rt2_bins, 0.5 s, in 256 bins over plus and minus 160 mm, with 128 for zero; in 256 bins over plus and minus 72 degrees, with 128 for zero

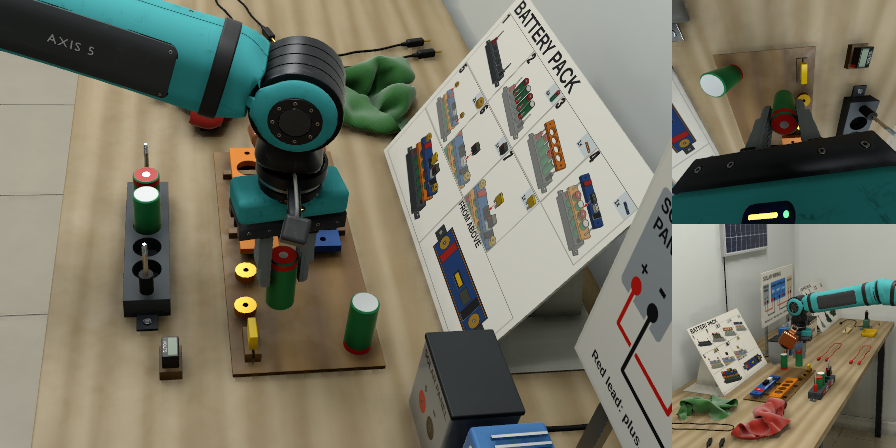R 742 -107 91, 1 0 -100, -98 -19 -1, 31. Camera 648 -741 719, 17 74 -65, 99 -13 11

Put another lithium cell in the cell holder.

0 53 177 134 127 128 119 254
